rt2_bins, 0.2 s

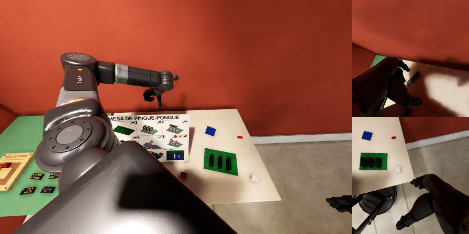R 331 -327 296, -57 29 -77, 82 8 -57, 96, tips 15 -12 123, 21 106 124, 4 106 125, -13 107 122, -28 104 102. L 355 481 206, -12 0 -99, 3 -100 0, 53, tips 15 0 124, 14 -93 125, 6 -43 74, -10 -40 66, -21 -39 60. Base. Head 40 52. Camera 47 50 721, 47 39 -79, 64 -77 0

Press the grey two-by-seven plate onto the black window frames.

0 128 127 128 128 128 128 0 128 128 128 128 128 128 128 128 128 128 128 128 128 128 128 128 127 128 128 128 128 114 128 128 128 128 128 128 128 128 128 128 128 128 128 128 128 128 128 128 128 128
